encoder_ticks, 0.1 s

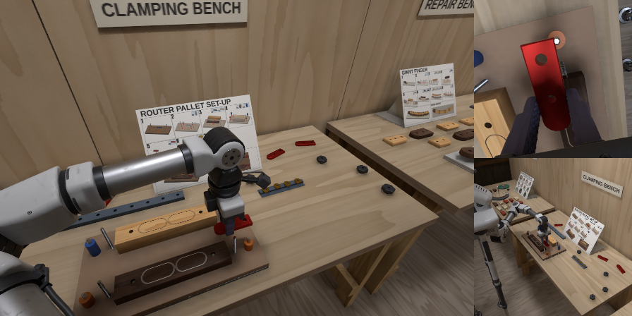R joints -47 103 81 126 75 89 8, 602 -118 126, 1 -1 -100, -100 -4 -1, 30. Torso joints 555. Base. Head -18 36. Camera 253 -28 583, 77 -26 -58, -32 -95 0
1514,3217,2966,3481,2896,3066,2136,30,555,0,0,2048,1838,2453

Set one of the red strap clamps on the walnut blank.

1516,3216,2968,3490,2898,3062,2125,0,555,0,0,2048,1838,2453
